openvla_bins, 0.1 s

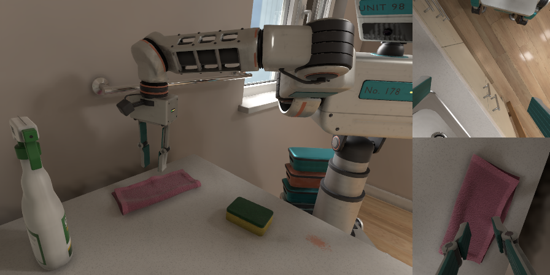R -136 62 636, -9 91 41, -94 -22 27, 36. L 483 85 455, -5 92 38, 100 5 2, 144. Camera 1309, 5 -92 -38

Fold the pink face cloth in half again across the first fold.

124 129 125 131 116 120 64 128 128 128 128 128 128 255
